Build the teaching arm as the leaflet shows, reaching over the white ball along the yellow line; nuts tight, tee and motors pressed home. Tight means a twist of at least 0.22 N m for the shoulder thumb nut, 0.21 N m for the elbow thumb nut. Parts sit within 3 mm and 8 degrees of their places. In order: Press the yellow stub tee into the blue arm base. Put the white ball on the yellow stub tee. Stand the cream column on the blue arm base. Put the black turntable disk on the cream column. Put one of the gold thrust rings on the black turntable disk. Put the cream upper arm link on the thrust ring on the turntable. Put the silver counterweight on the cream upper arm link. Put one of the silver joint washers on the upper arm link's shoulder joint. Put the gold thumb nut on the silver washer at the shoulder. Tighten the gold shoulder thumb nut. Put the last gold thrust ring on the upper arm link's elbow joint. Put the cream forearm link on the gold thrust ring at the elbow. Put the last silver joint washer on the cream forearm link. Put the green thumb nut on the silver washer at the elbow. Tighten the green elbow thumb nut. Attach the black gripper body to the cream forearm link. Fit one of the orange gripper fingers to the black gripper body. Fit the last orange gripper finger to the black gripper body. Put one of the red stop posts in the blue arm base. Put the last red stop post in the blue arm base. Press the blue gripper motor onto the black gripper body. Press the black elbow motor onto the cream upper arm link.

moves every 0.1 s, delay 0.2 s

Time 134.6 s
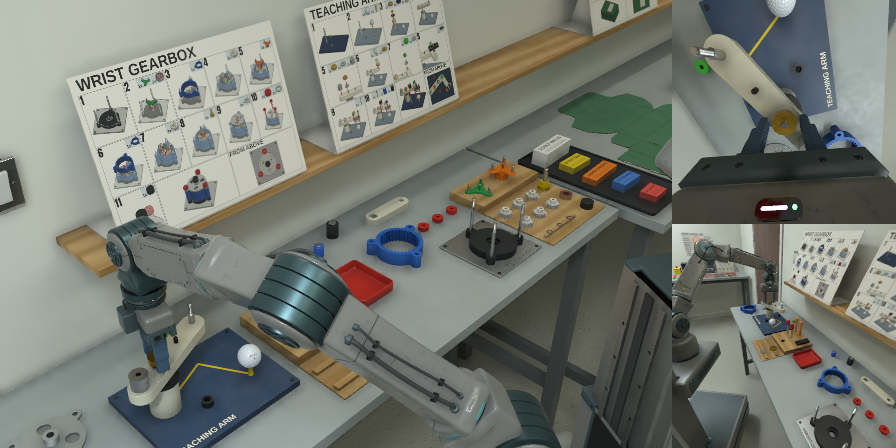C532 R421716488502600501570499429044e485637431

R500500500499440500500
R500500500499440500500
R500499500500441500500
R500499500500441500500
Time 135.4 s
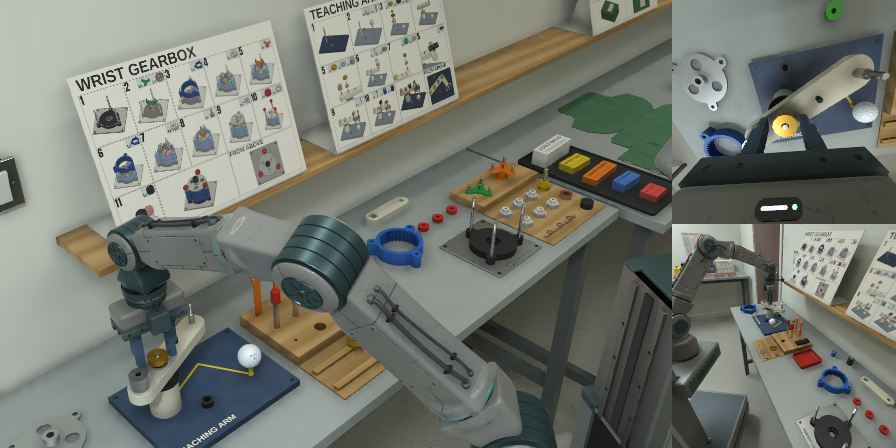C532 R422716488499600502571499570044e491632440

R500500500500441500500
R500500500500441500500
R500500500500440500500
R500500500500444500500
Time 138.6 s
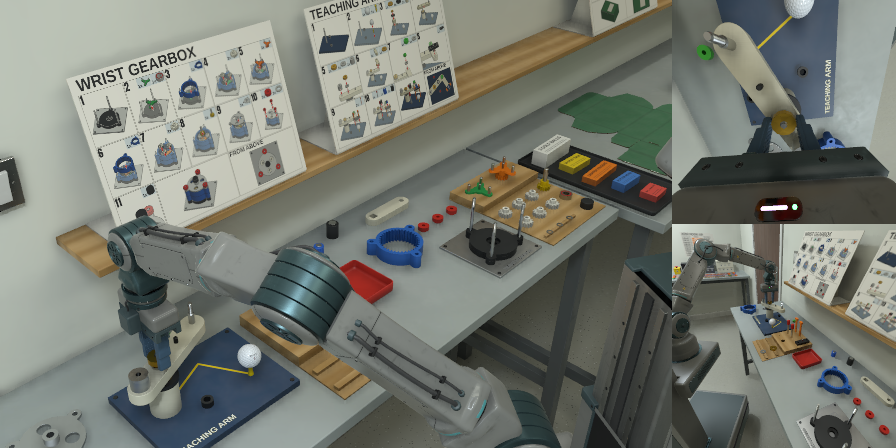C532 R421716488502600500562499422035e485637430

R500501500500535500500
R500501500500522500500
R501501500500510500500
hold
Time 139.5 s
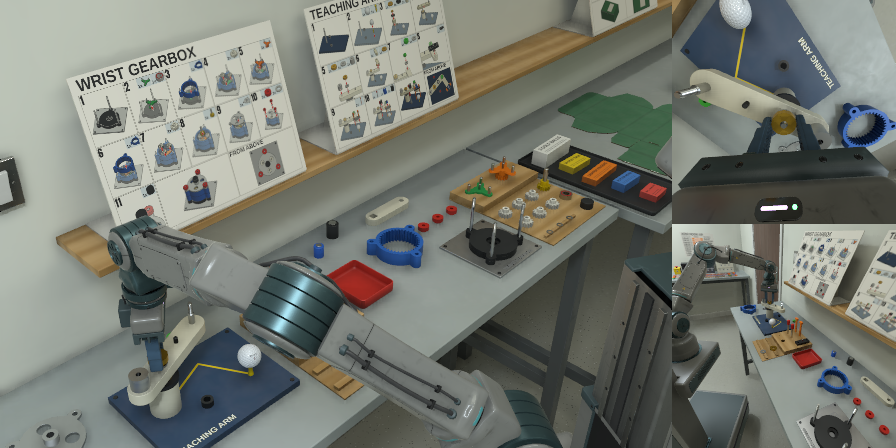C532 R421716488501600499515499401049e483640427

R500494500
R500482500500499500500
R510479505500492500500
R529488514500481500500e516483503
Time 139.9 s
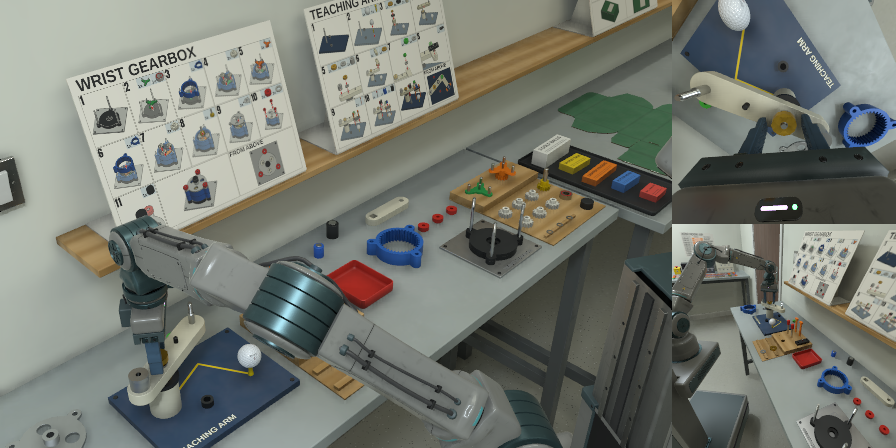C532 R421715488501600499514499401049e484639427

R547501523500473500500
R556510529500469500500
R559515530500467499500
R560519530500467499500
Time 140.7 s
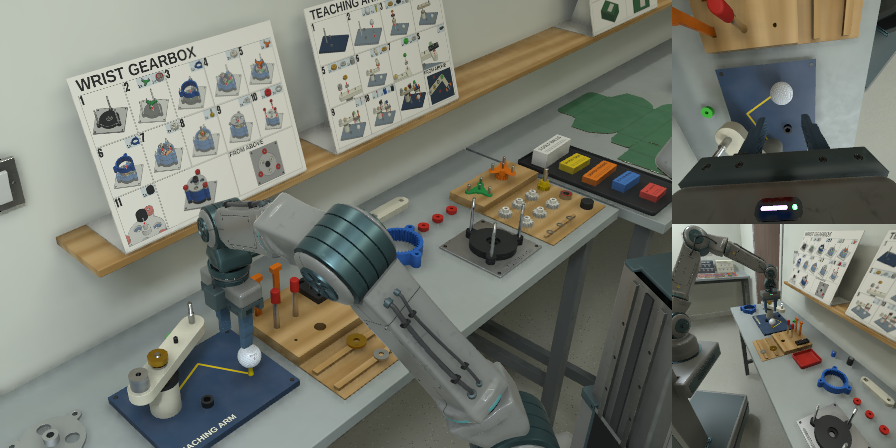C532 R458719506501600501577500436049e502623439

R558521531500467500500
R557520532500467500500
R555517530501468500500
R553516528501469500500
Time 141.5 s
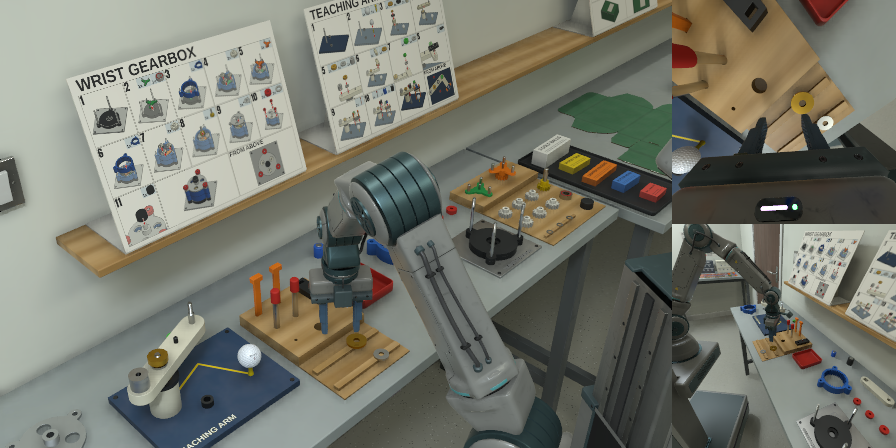C532 R500734527500600502599500513049e515620459

hold
R499500500
hold
hold
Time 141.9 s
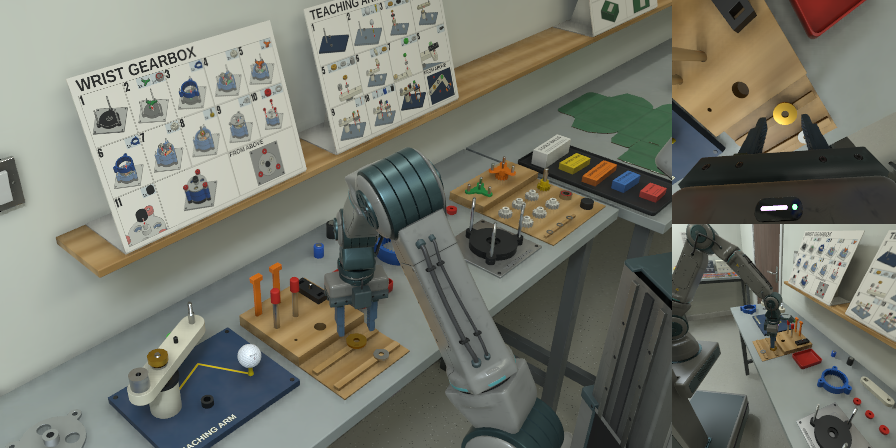C532 R506737529501600502597499525049e517621463

R500500500
R500501500500500500505
R500507500
R501513500
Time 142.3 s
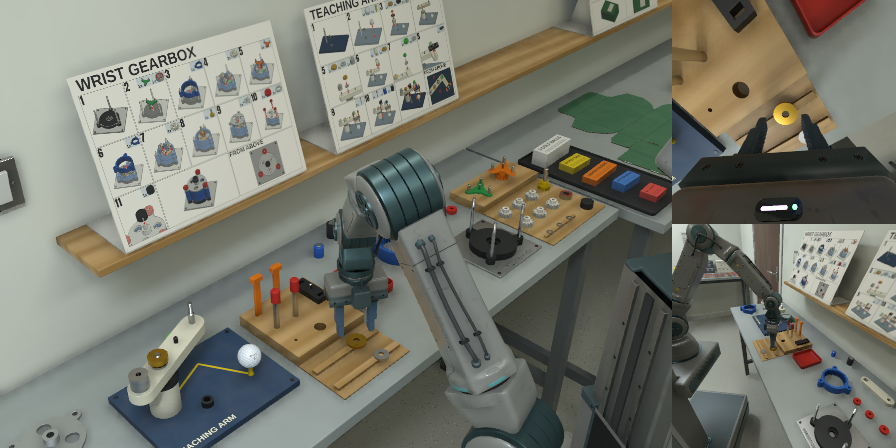C532 R506737529501600502597499525054e516621463

R501517500
R502516500
R501510500
hold
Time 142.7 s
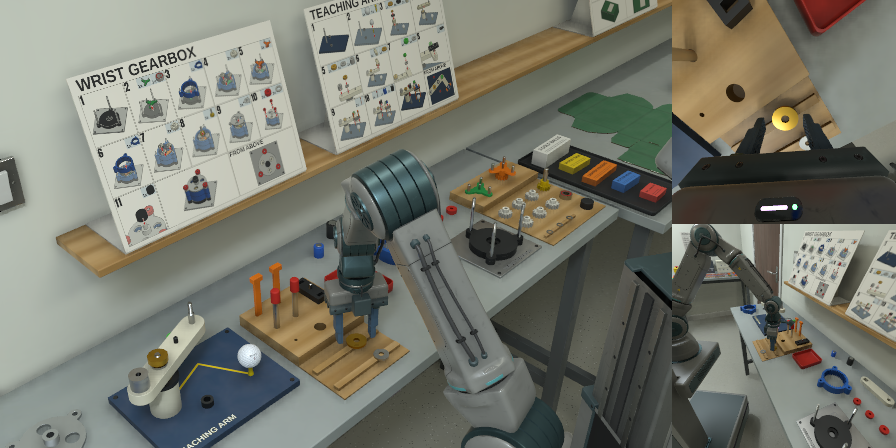C532 R506742529501600502597499525054e515622465

R500500500
hold
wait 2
R500499500500500501460
R500500500500500501460
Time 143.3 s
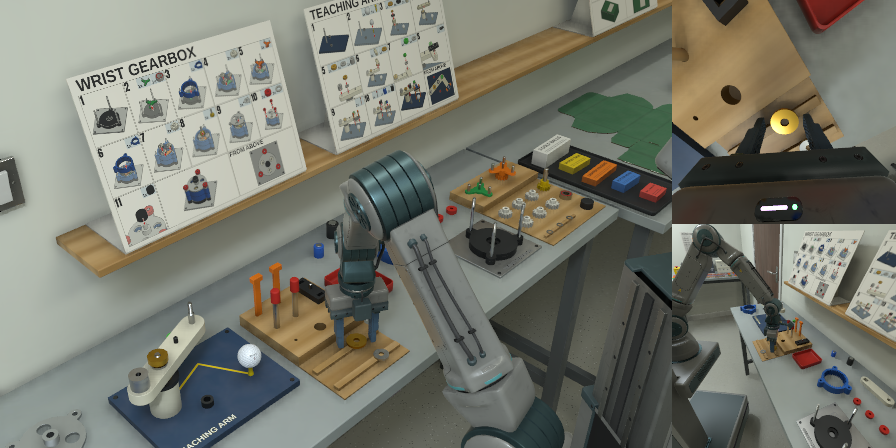C532 R506744529501600502597499525054e514624466

R500500500500500500460
R500500500500500499490
R499494499500500500490
R497483498500500500490
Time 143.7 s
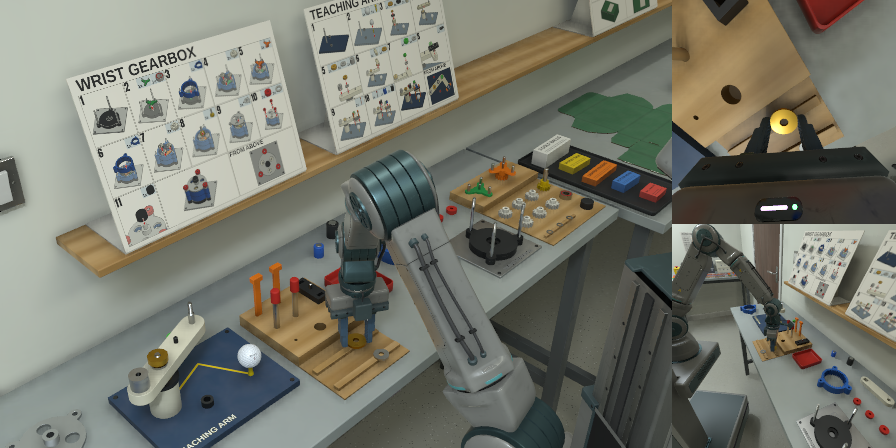C532 R506744529501600502597499525038e514623466

R485473495500498500500
R466470492500496500500
R450471490500495500500
R443472490500495500500
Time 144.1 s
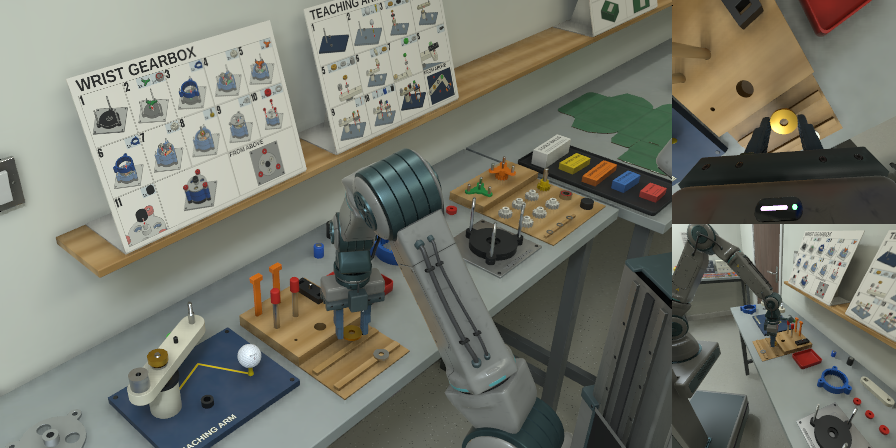C532 R502736528500600502596499526038e516621463

R441471490500495500500
R441470489500494500500
R442468488500494500500
R443467487500494500500
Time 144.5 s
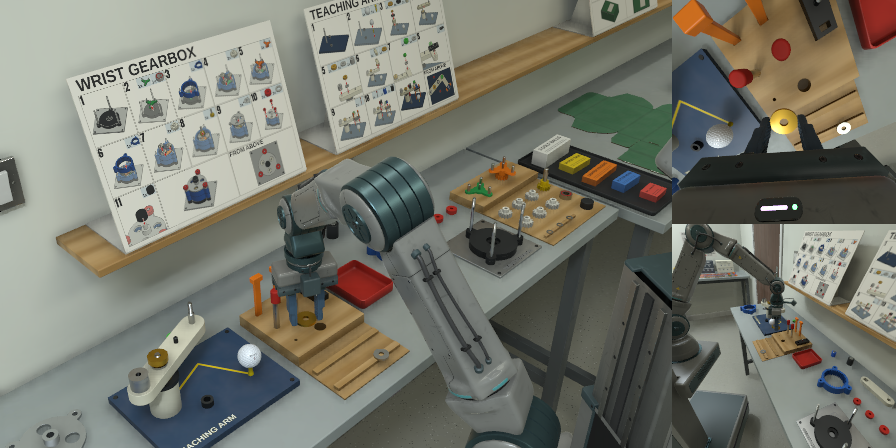C532 R479724524501600502594499533038e512621456

R443467487500494501500e482508492
R442468486500494501500
R443470487500494500500
R445472488500494500500
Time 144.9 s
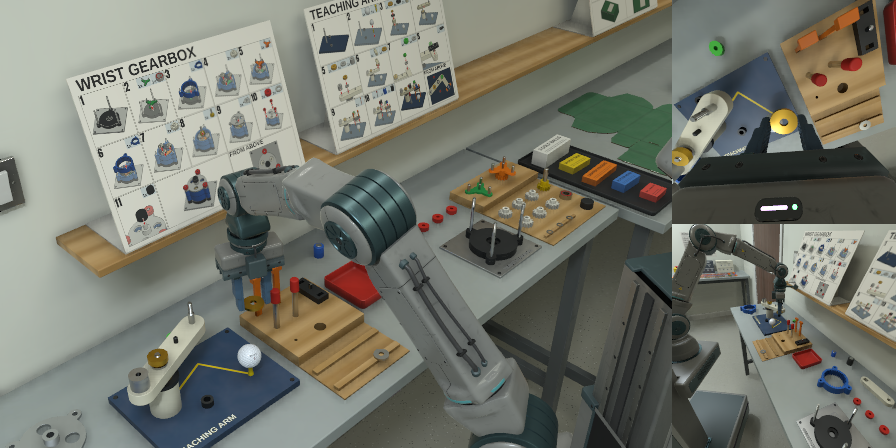C532 R456711519500600502591499541038e506623452

R453482490500495500500
R466496493499497501500
R481505496499498501500
R493504499
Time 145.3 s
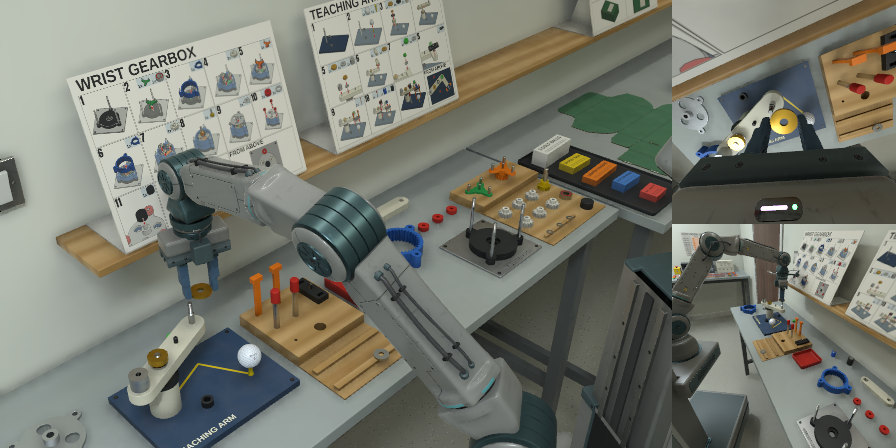C532 R435702515501600502588498548038e497629452

hold
hold
hold
hold
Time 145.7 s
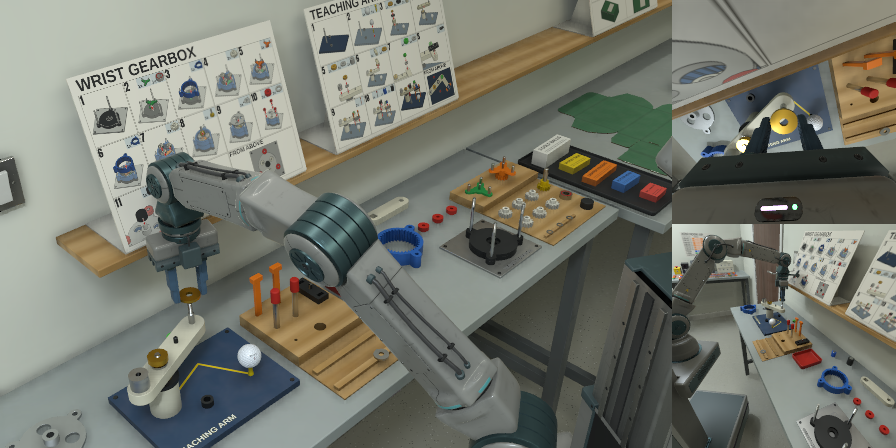C532 R432703514500600501587500549038e494632453

R500504500
R500509499
R499513499
R499512499
R499508500
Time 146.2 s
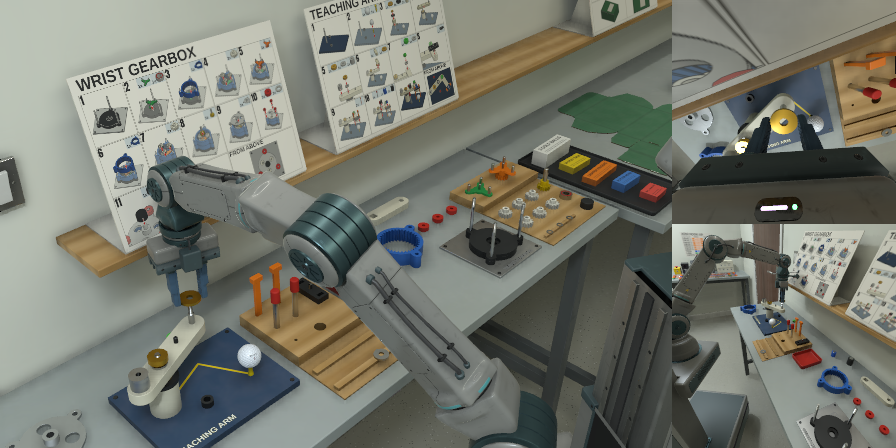C532 R432705514500600501587500549038e494632453

R500503500501500500500
hold
hold
hold
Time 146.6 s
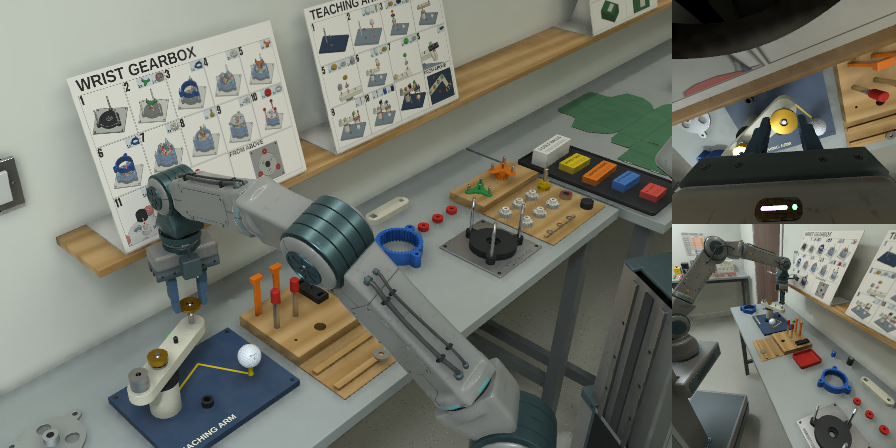C532 R432708514500600502587499549038e493633453

R500507500
R500515501
R500520501
R500519501
R500516500
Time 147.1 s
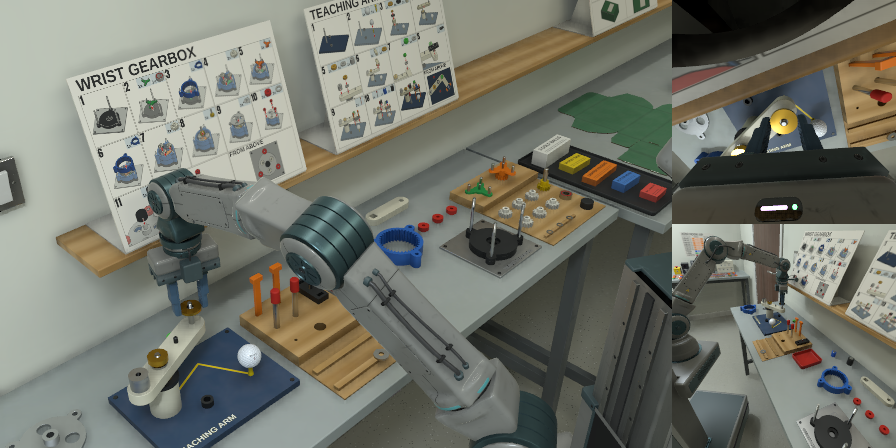C532 R432712514500600502587499549038e492634453

R500512500
R500506500
hold
hold
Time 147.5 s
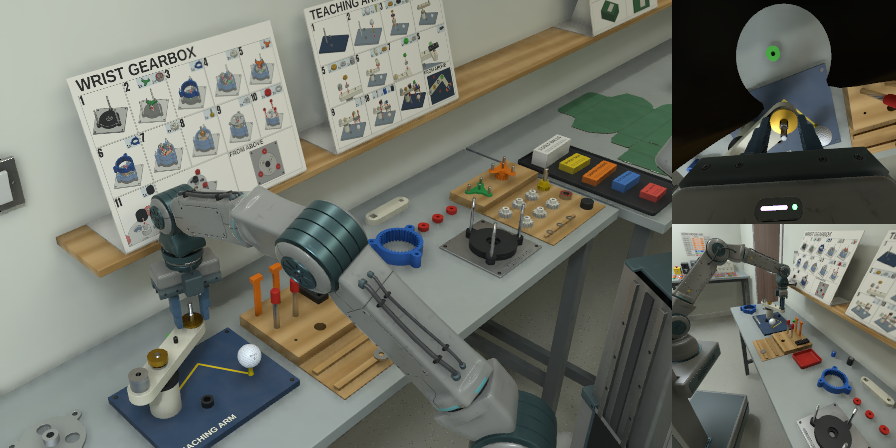C532 R432718514500600502587499549038e491635454

R500500500
hold
hold
hold
R500500500500500500537
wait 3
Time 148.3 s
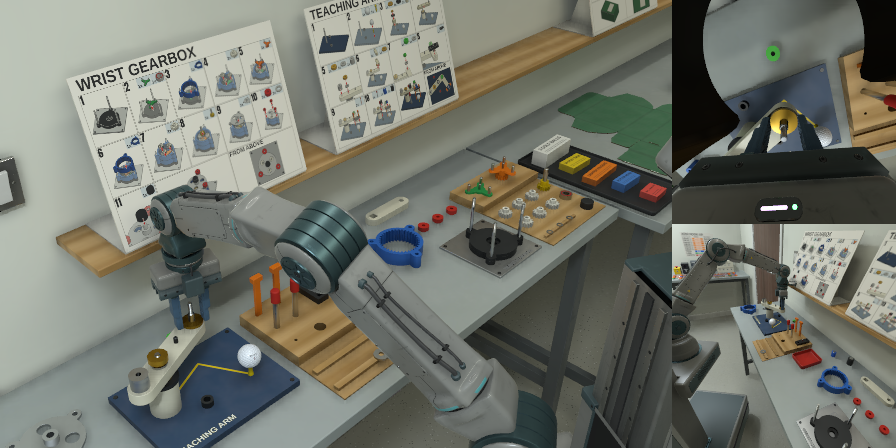C532 R432718514500600502587499549040e491635454

R500495500
R499485500500499499500
R503471503500496498500
R512460509500490495500
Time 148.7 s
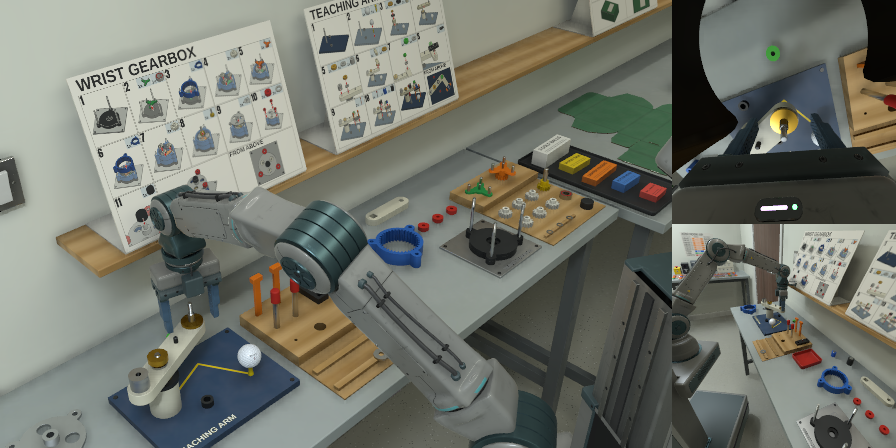C532 R432717514500600502587499549075e491635453

R526461520501484491500
R542477533502478488500
R553495542503474486500
R558505546503473485500
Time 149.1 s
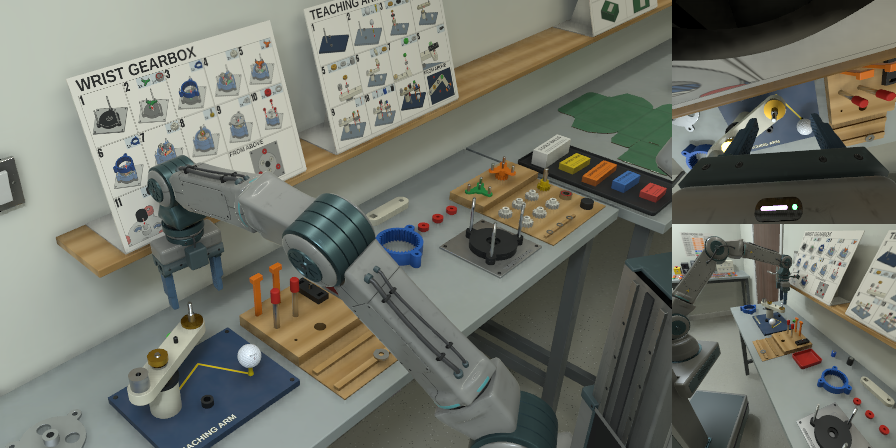C532 R437704518506600503580493559075e494633455

R557508546503473485500
R555511546503473485500
R554513548503473485500
R552515550503473485500
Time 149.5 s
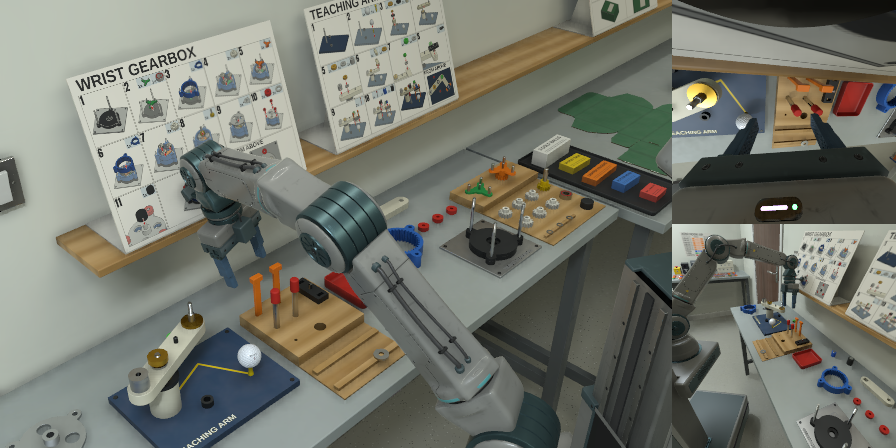C532 R459704535523597512551478583075e498632461

R550517552503473485500
R548518554503472485500
R546518555503472485500
R545519556503473486500
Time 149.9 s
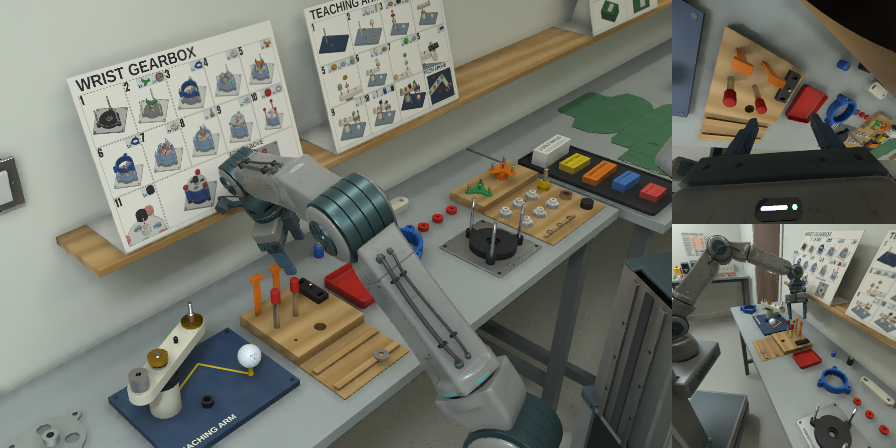C532 R484710558536589528505468595075e502633469

R544520556503473486500
R542520555504473486500
R540519555504473486500
R540519555504473486500
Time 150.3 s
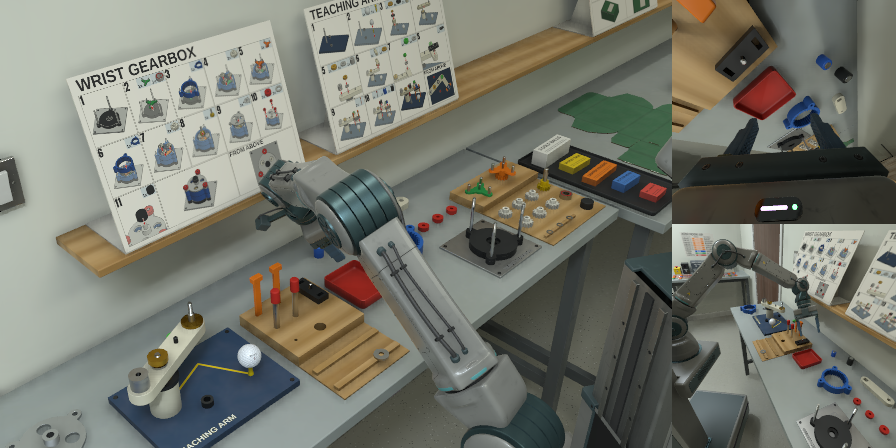C532 R500716578539581543469468589075e504636476

R540518556503472486500
R540517556503472486500
R539515556503472486500
R540514555503473486500
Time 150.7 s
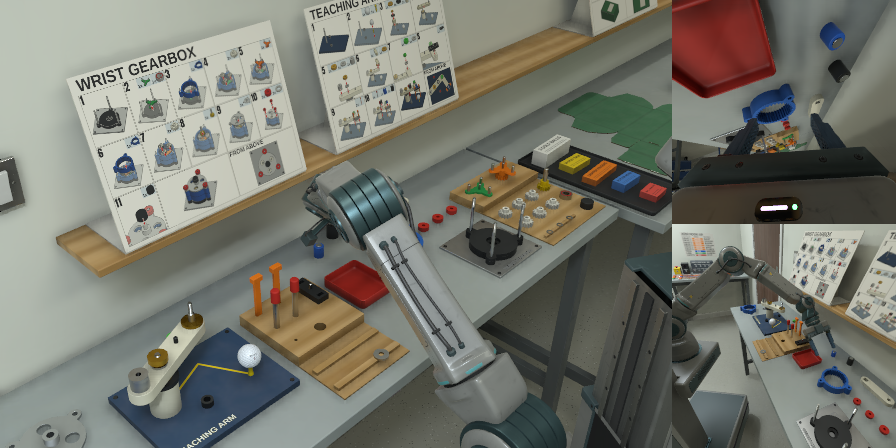C532 R517723600535572560432475569075e508641487

R538515555504473487500
R532519554503474488500
R518521549503478489500
R497515540502486493500
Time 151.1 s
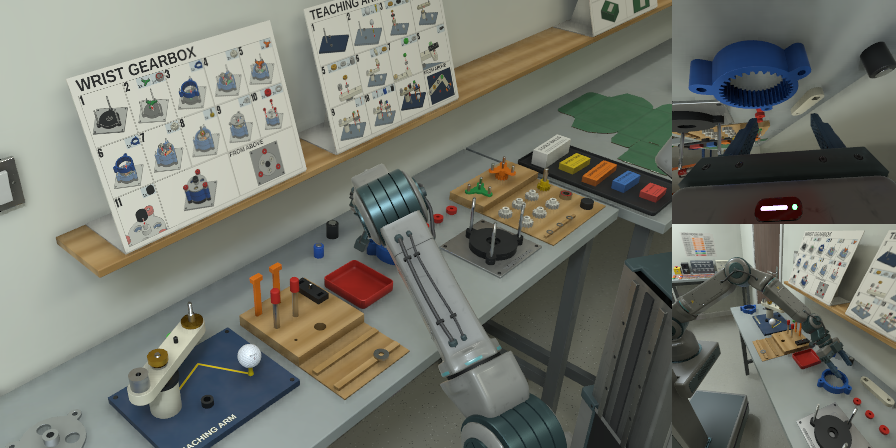C532 R533729623524564573408490538075e519650501

R478510531501493498500
R472506528
R475507526501499501500
R477505524
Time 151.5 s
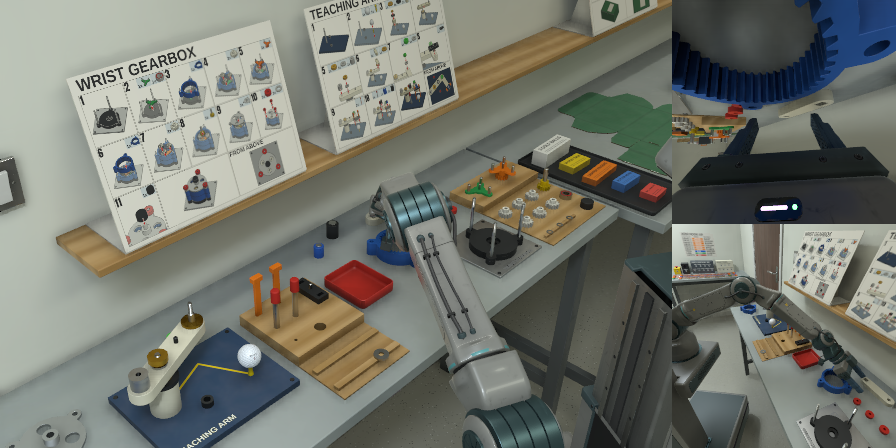C532 R533735641514560578402500518075e532665515

R482502518
R490501509
hold
R499499500
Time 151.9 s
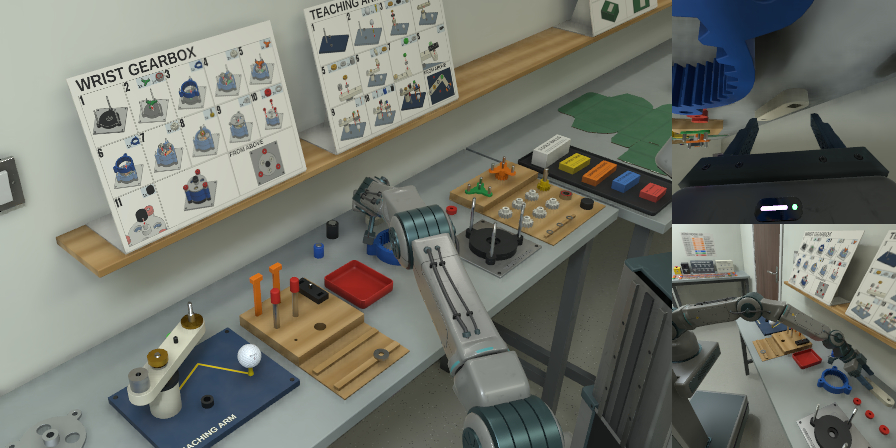C532 R525737649513560579401499517075e533676519

hold
hold
hold
R500506500500501500500
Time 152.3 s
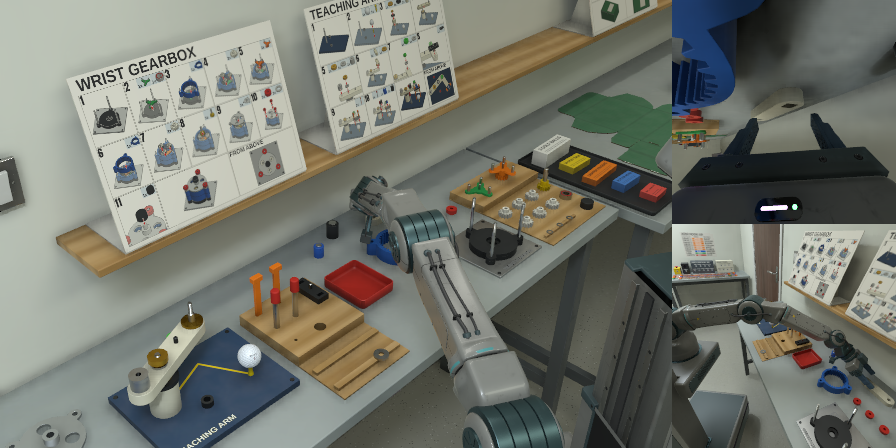C532 R524737650513560579401499517075e533677519

R499512500
R499515500
R499513500
R500508500
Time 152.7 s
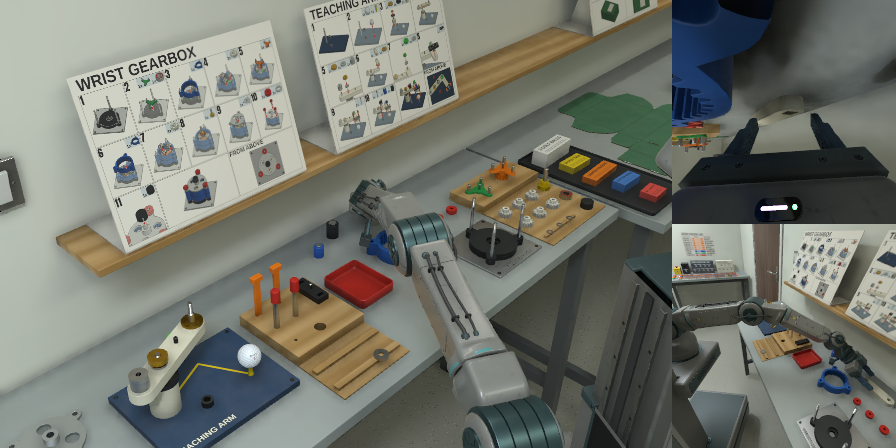C532 R524740650514560579402499518075e533679520

hold
hold
hold
hold
R500500500500500500460
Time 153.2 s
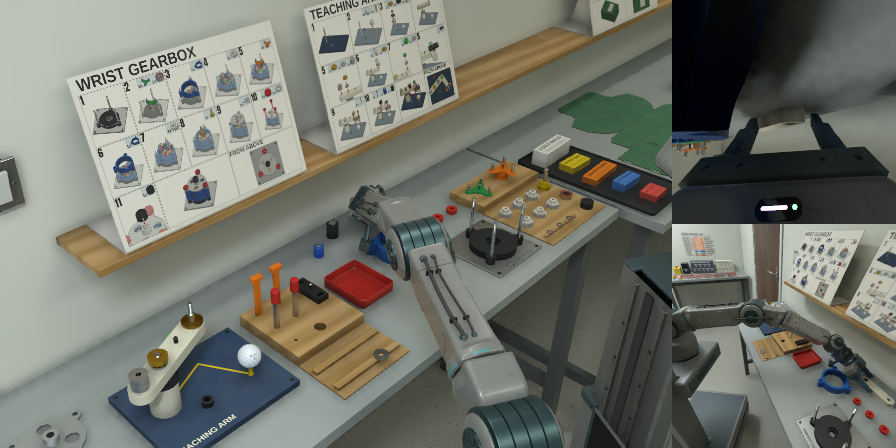C532 R524743650514560579402499518075e532681520

R500500500500500500460
R500500500500500500460
R500500499500500500490
R503496497500500500490
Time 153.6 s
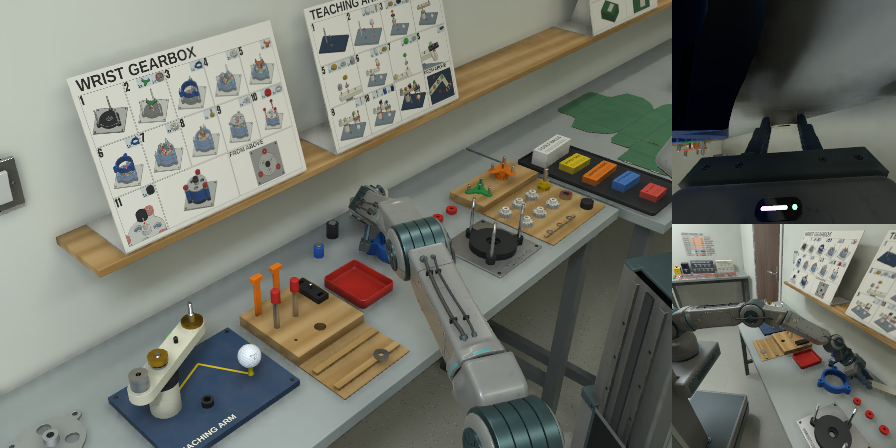C532 R524743650514560579402499518037e532682520

R508489492500500500490
R516483489
R524483487
R530487491
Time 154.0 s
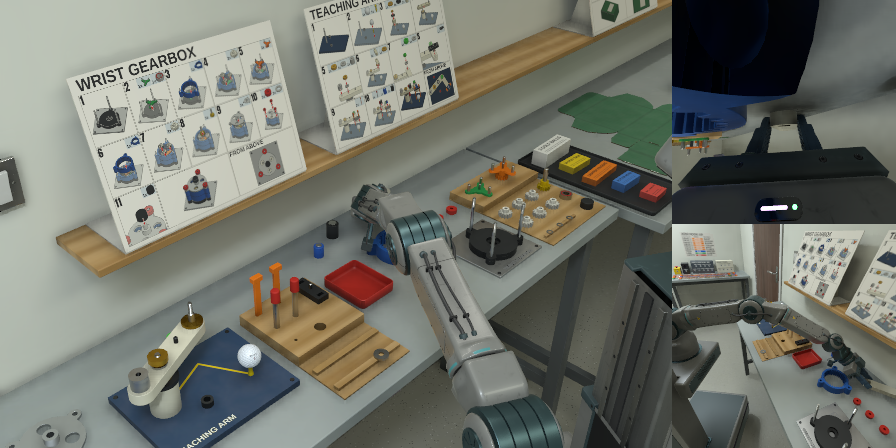C532 R527740647514560579402499518037e532674518

R534489496
R535490496
R534491491
R520487478500496500500
